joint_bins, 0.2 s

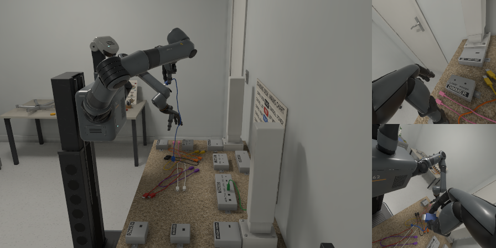R joints 130 76 -101 101 -18 79 116, 376 -41 540, -1 3 -100, -33 94 4, 5, tips 17 31 123, 25 60 125, 6 45 63, -14 43 56. L joints 59 122 -85 138 -132 58 -69, 370 412 148, 10 -6 -99, -56 -83 0, 96, tips 17 13 122, 29 -106 123, 6 -107 125, -18 -107 121. Torso joints 648. Base. Camera 497 -1399 808, -3 94 -34, 100 3 0

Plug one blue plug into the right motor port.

133 143 124 138 119 120 150 0 129 131 126 128 126 126 128 128 128 128 128 129 128 128 128 128 128 128 128 255 128 128 128 128 128 128 128 128 128 128 128 128 128 128 128 128
